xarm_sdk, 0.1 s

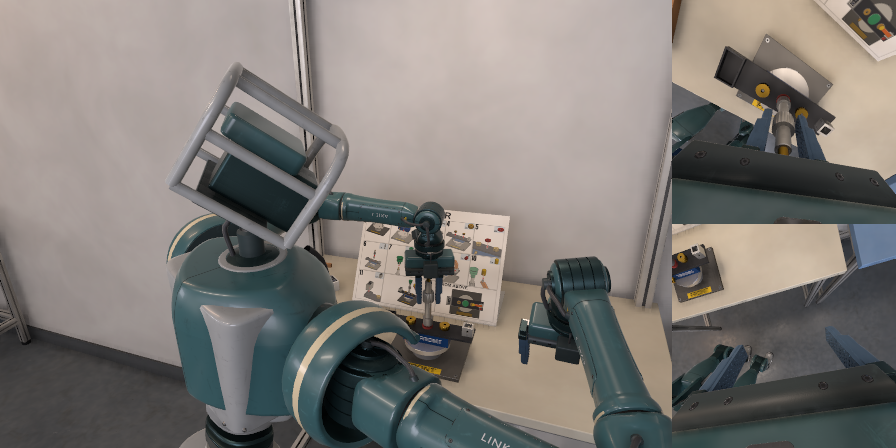R 398 -300 1104, 34 18 -92, 47 -88 1, 110. L 520 115 985, 0 0 -100, 77 -64 0, 33. Base. Camera -257 -634 1644, 52 76 -39, 81 -59 -6
right.set_servo_cartesian([398.5, -299.9, 1103.5, 179.7, -22.8, 28.0])
right.set_gripper_position(850)
left.set_servo_cartesian([519.5, 115.4, 985.5, 180.0, 0.2, 50.3])
left.set_gripper_position(256)
base.move(0.0, 0.0, 0.0)

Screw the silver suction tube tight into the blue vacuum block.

right.set_servo_cartesian([398.5, -299.9, 1103.7, 179.7, -22.8, 28.0])
left.set_servo_cartesian([519.4, 115.4, 985.6, 179.9, 0.2, 78.3])
